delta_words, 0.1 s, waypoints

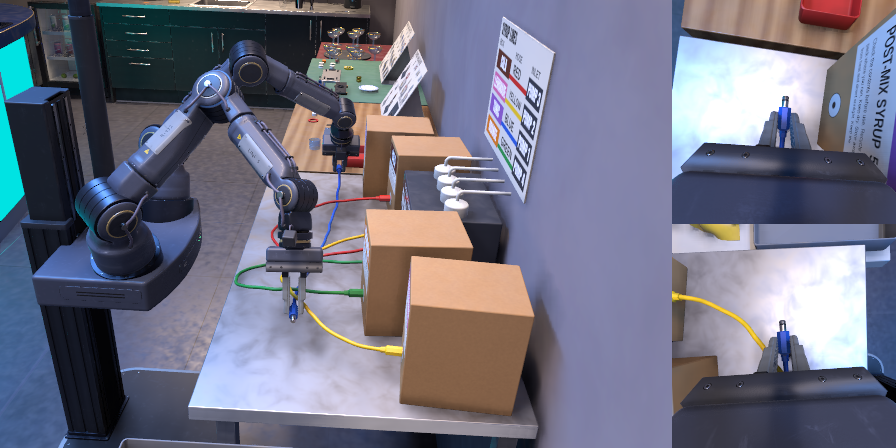R -59 698 977, 1 90 -43, -100 0 -2, 17. L 36 698 1734, -1 91 42, 100 1 2, 17. Base. Camera 779, 2 46 89, 100 -4 0

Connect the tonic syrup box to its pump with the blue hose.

R left 18 up 7 away 4 tipaway 0 close 17 L left 24 up 7 near 1 tipaway 0 close 16 B500500500
